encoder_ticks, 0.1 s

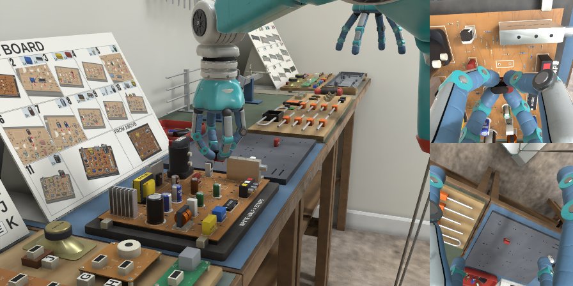R joints 107 17 -54 102 105 -105 21, 286 49 210, 0 0 -100, 0 100 0, 126, tips 0 -73 123, 72 0 123, 0 72 123, -72 0 123. L joints 71 112 -79 116 -77 72 -101, 341 514 61, 0 0 -100, -50 -87 0, 12, tips 0 12 122, 12 0 122, 0 -13 122, -12 0 121. Torso joints 334. Base. Camera -154 1114 296, 62 -74 -27, -77 -64 0
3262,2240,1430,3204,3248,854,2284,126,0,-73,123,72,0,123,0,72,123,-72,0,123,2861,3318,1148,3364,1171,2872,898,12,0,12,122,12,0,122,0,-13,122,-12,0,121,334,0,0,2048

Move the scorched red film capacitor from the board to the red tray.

3262,2240,1429,3203,3248,854,2283,126,0,-73,123,72,0,123,0,72,123,-72,0,123,2890,3266,1187,3334,1173,2921,882,0,0,4,118,1,0,116,0,0,115,-2,0,116,334,0,0,2048
